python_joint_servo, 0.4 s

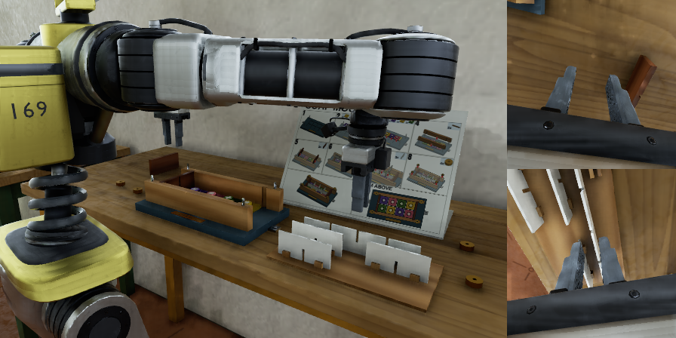R joints 89 65 -98 106 87 -81 -60, 421 -313 955, 0 0 -100, 98 19 0, 20. L joints 100 67 -109 100 -88 79 43, 432 353 968, 0 -1 -100, -19 98 -1, 38. Torso joints 459. Base. Camera -217 -667 1233, 67 68 -29, 71 -70 0
right.servo_j([1.558, 1.139, -1.718, 1.846, 1.523, -1.420, -1.049])
right.gripper.move(0.020)
left.servo_j([1.742, 1.170, -1.904, 1.750, -1.528, 1.386, 0.753])
left.gripper.move(0.038)
torso.move(0.459)
base.move(0.000, 0.000, 0.000)

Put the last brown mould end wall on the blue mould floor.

right.servo_j([1.559, 1.139, -1.717, 1.846, 1.524, -1.421, -1.049])
left.servo_j([1.692, 1.139, -1.873, 1.369, -1.479, 1.394, 0.404])
